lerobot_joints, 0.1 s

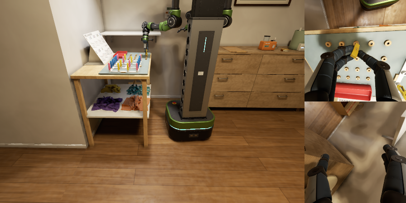R joints -48 -11 116 -15 -104 2, 391 36 968, 61 32 -73, 44 63 64, 126, tips 0 -75 146, 12 74 147, -12 74 147. L joints 44 -9 96 -29 -105 -61, 266 455 840, 10 -3 -99, -97 24 -10, 7, tips 0 13 146, 12 -13 147, -12 -9 147. Torso joints 758. Base. Camera -1490 520 1188, 88 -7 -48, -7 -100 0
{"right_j1.pos": -48.2, "right_j2.pos": -10.6, "right_j3.pos": 115.7, "right_j4.pos": -14.5, "right_j5.pos": -104.5, "right_j6.pos": 1.6, "right_grip.pos": 100, "right_thumb_x.pos": 0.0, "right_thumb_y.pos": -74.9, "right_thumb_z.pos": 145.6, "right_index_x.pos": 11.5, "right_index_y.pos": 73.7, "right_index_z.pos": 146.7, "right_middle_x.pos": -11.5, "right_middle_y.pos": 73.7, "right_middle_z.pos": 146.7, "left_j1.pos": 43.9, "left_j2.pos": -8.7, "left_j3.pos": 96.1, "left_j4.pos": -29.4, "left_j5.pos": -105.1, "left_j6.pos": -61.1, "left_grip.pos": 6, "left_thumb_x.pos": 0.0, "left_thumb_y.pos": 13.1, "left_thumb_z.pos": 145.5, "left_index_x.pos": 11.5, "left_index_y.pos": -13.1, "left_index_z.pos": 147.3, "left_middle_x.pos": -11.5, "left_middle_y.pos": -8.9, "left_middle_z.pos": 146.5, "t1.pos": 757.7, "forward.pos": 0.0, "left.pos": 0.0, "turn_left.pos": 0.0}

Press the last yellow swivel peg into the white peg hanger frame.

{"right_j1.pos": -48.2, "right_j2.pos": -10.6, "right_j3.pos": 115.7, "right_j4.pos": -14.6, "right_j5.pos": -104.5, "right_j6.pos": 1.6, "right_grip.pos": 100, "right_thumb_x.pos": 0.0, "right_thumb_y.pos": -74.8, "right_thumb_z.pos": 145.6, "right_index_x.pos": 11.5, "right_index_y.pos": 73.6, "right_index_z.pos": 146.8, "right_middle_x.pos": -11.5, "right_middle_y.pos": 73.6, "right_middle_z.pos": 146.8, "left_j1.pos": 49.0, "left_j2.pos": -10.1, "left_j3.pos": 102.8, "left_j4.pos": -32.3, "left_j5.pos": -103.5, "left_j6.pos": -75.0, "left_grip.pos": 3, "left_thumb_x.pos": 0.0, "left_thumb_y.pos": 12.1, "left_thumb_z.pos": 144.7, "left_index_x.pos": 11.5, "left_index_y.pos": -11.1, "left_index_z.pos": 146.0, "left_middle_x.pos": -11.5, "left_middle_y.pos": -5.4, "left_middle_z.pos": 146.5, "t1.pos": 757.7, "forward.pos": -0.1, "left.pos": 0.0, "turn_left.pos": 0.0}
